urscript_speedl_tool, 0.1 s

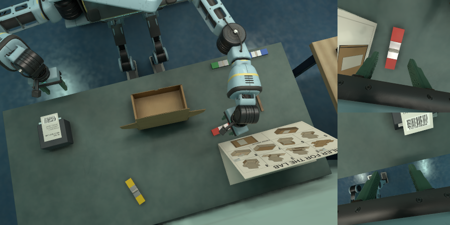R -464 1023 316, 5 99 -16, -97 0 -24, 62. L 274 1109 176, -9 100 -4, -39 0 92, 63. Base. Camera 1986, 1 98 21, 100 -1 0

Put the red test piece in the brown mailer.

speedl(in_tool([0.000, 0.000, 0.000, 0.00, 0.00, 0.00]), a=5) # right
rq_move(111) # right
speedl(in_tool([-0.007, 0.007, 0.095, 0.00, 0.00, 0.00]), a=5) # left
rq_move(109) # left
set_base([0.000, 0.000, 0.00])
